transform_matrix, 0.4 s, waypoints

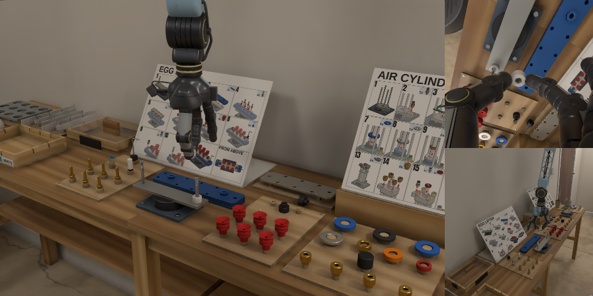R 647 -45 938, 0 0 -100, 94 33 0, 17, tips 0 -22 175, 30 94 176, 0 19 177, -30 95 176. Base. Camera -279 -722 1381, 79 50 -36, 53 -85 -1
matrix: -0.332 0.943 -0.003 0.647 0.943 0.332 -0.001 -0.045 0.000 -0.003 -1.000 0.938; gripper: 0.017; thumb: 0.000 -0.022 0.175; index: 0.030 0.094 0.176; middle: 0.000 0.019 0.177; ring: -0.030 0.095 0.176
base: 0.000 0.000 0.000

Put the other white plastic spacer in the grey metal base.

matrix: 0.054 0.999 0.000 0.615 0.999 -0.054 -0.001 0.086 -0.001 0.001 -1.000 0.919; gripper: 0.002; thumb: 0.000 -0.017 0.174; index: 0.030 0.095 0.176; middle: 0.000 0.011 0.174; ring: -0.030 0.094 0.176
